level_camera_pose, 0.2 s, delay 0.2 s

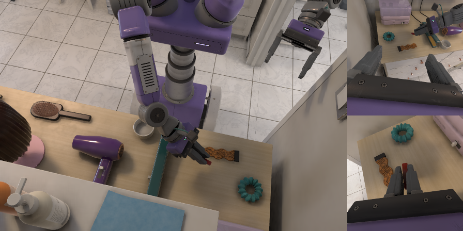R 126 781 264, 69 63 -35, -45 0 -89, 13. L 348 592 481, -46 49 -74, -85 2 53, 94. Camera 856, 4 88 47, 100 -5 0
R532695316569563465455500411013 L587648370454549426415502553094

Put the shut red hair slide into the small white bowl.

R520684324563569464450501413009
